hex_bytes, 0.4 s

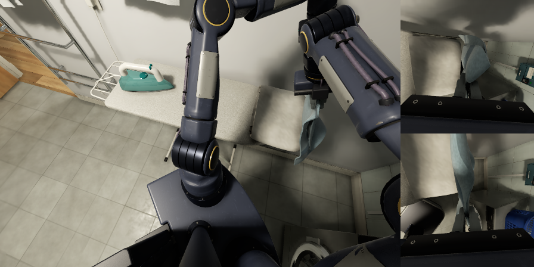R 344 391 288, 47 88 -10, 84 -47 -26, 7. L 415 393 512, 46 88 -9, 84 -47 -27, 6. Camera 1585, 0 90 44, 100 0 0

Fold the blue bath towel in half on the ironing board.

81796D66F7CC80A7FEF2181496D6677C67F77FDF9F
